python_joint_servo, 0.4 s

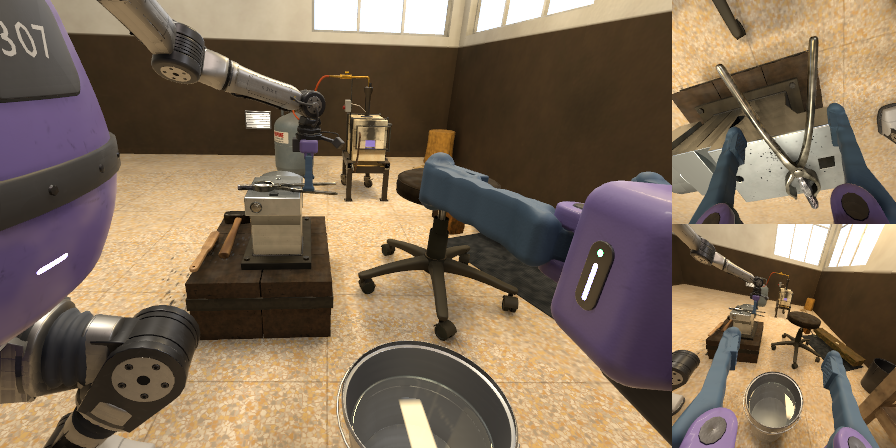R joints 19 21 -11 87 -74 77 -73, 501 -124 492, 9 99 -7, 99 -9 -6, 100. L joints 11 60 -15 57 -115 73 -23, 373 674 265, -1 0 -100, -1 -100 0, 100. Torso joints 5. Camera 373 -298 548, 8 92 -39, 100 -7 3
right.servo_j([0.328, 0.364, -0.184, 1.525, -1.284, 1.343, -1.271])
right.gripper.move(0.100)
left.servo_j([0.187, 1.041, -0.257, 0.998, -2.006, 1.274, -0.399])
left.gripper.move(0.100)
torso.move(0.005)

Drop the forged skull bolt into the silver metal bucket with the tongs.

left.servo_j([0.229, 0.988, -0.288, 0.905, -2.032, 1.222, -0.435])
left.gripper.move(0.080)
